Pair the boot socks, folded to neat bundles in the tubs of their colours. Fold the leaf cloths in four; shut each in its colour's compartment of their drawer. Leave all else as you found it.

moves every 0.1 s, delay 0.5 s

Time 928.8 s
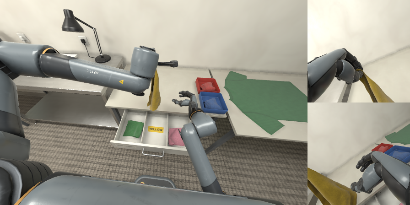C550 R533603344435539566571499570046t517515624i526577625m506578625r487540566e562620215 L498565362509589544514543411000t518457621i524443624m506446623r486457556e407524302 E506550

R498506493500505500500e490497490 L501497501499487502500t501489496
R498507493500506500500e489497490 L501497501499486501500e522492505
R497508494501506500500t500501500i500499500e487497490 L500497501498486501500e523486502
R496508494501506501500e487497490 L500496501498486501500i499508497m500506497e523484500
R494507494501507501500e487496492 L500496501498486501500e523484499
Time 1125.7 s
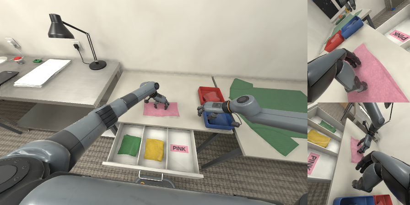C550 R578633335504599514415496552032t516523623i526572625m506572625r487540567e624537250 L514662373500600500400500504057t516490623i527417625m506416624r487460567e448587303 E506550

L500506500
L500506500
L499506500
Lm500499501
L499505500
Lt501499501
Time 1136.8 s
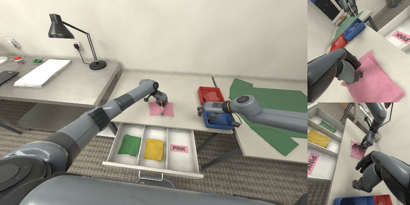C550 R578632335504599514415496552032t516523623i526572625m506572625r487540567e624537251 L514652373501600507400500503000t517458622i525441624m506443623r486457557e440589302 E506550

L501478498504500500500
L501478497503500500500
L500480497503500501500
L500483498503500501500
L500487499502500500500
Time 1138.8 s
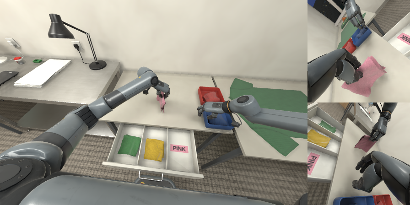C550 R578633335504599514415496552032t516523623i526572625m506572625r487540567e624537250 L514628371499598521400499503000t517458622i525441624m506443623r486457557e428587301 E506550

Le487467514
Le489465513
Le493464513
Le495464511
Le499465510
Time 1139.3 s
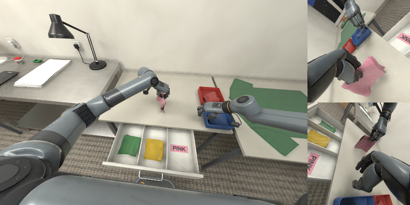C550 R578633335504599514415496552032t516523623i526572625m506572625r487540567e624537251 L514628371499598521400499503000t517458622i525441624m506443623r486457557e427584303 E506550

L500500499e504465510
Le506465508
Le508467507
Le510467506
L499498498500498500500e509471504
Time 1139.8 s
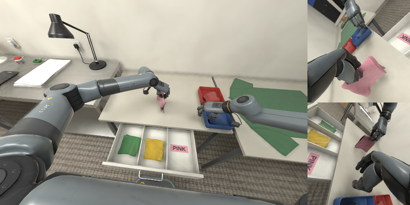C550 R578633335504599514415496552032t516523623i526572625m506572625r487540567e624537250 L514628371499598521400499503000t517458622i525441624m506443623r486457557e422565309 E506550

L500496494500495500500e502481501
L501496487500491501500e497481498
L501495482500487500500
L503493478500485500500
L503495476500485500500
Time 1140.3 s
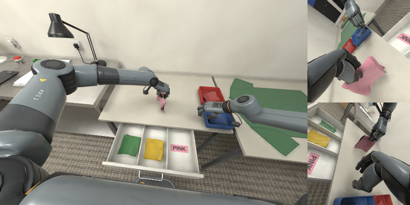C550 R578632334504599514415496552032t516523623i526572625m506572625r487540567e624536250 L514627371499598521400499502000t517458622i525441624m506443623r486457557e425546313 E506550

L504496477500484499500
L503496479500484499500
L503497480500484499500
L505498481500484500500e496514500
L505500481500484500500e501511501
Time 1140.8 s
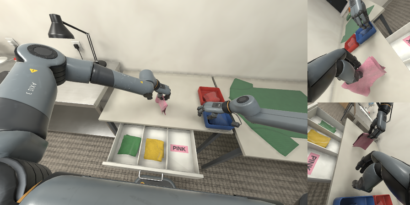C550 R578633335504599514415496552032t516523623i526572625m506572625r487540567e624537251 L515625362494598520402498482000t517458622i525441624m506443623r486457557e424536313 E506550

L506500481500484501500e505511502
L505501481499484501500e508511503
L505500482499484501500
L505500482500485501500
L505501482500485501500
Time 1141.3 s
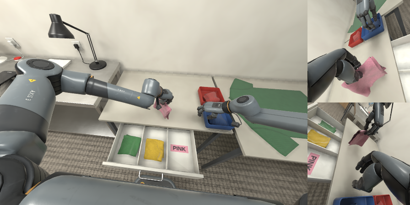C550 R578633335504599514415496552032t516523623i526572625m506572625r487540567e625537251 L517624351489598518412499453000t516458622i525441624m506443623r486457557e418544311 E506550

L506501482499484501500
L505501482499484501500
L505501482499485501500
L505501482499485501500e518506504
L505501483499484501500e519505504
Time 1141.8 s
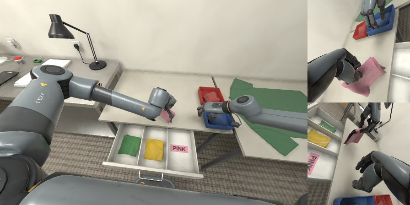C550 R578633334504599514415496552032t516523623i526572625m506572625r487540567e624537251 L519624341483598513429497430000t516458622i525441624m506443623r486457557e421550312 E506550

L504501483499484501500e520507503
L504501483499485501500e519508502
L504501483499485500500e520504502
L504501483499484500500m500514493e519502502
L504502483499484500500
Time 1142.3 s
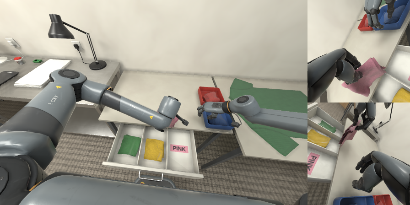C550 R578633335504599514415496552032t516523623i526572625m506572625r487540567e624537251 L521625331480598506453495412000t516458622i525441624m506443623r486457557e430554314 E506550

L504502483500484500500
L503503484500484500500
L503502485499486500500e515506499
L502502486499487500500e515502499
L502501489500489500500e513501499
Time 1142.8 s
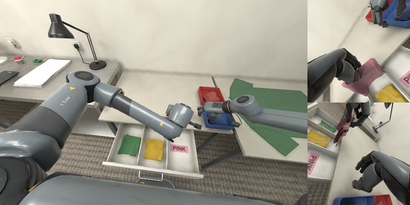C550 R578633334504599514415496552032t516523623i526572625m506572625r487540567e624537250 L523625322479598497481493402000t515458622i525441624m506443623r486457557e440557315 E506550

L502501492500492500500t506472486e510499500
L501500495499495500500e508498500
Le503498500
hold
hold
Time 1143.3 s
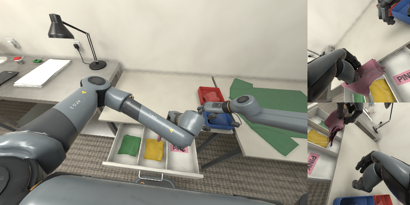C550 R578633335504599514415496552032t516523623i526572625m506572625r487540567e624537251 L525627314481598491508493401000t515458622i525441624m506443623r486457557e448562314 E506550

hold
hold
B494500491
B483500475
L500499497 B470501456
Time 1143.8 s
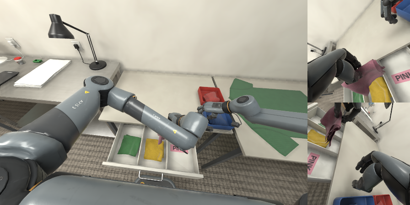C550 R578633335504599514415496552032t516523623i526572625m506572625r487540567e624537251 L526627312482598489514492401000t515458622i525441624m506443623r486457557e451561314 E506550

R502497493 B461502442
L502498493 B457503435
B457503437
B461502446
R497500503500500500500 L497500503500500500500 B471501461
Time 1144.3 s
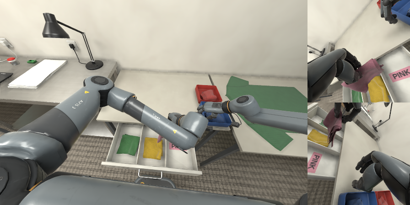C550 R578633334504599514415497552032t516523623i526572625m506572625r487540567e624537252 L526627311482598489514491401000t515458622i525441624m506442623r486457557e450561313 E506550

R497501504 B483501478
L499501504
R499502505 L499502504
hold
hold
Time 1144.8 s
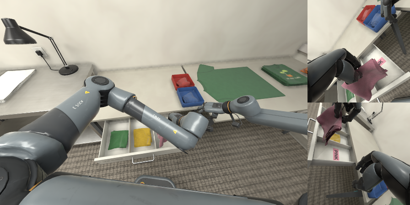C550 R578633335504599515415495552032t516523623i526572625m506572625r487540567e623537255 L525627312481598490514492401000t515458622i525441624m506443623r486457557e449561316 E506550

L500499498
hold
hold
hold
hold
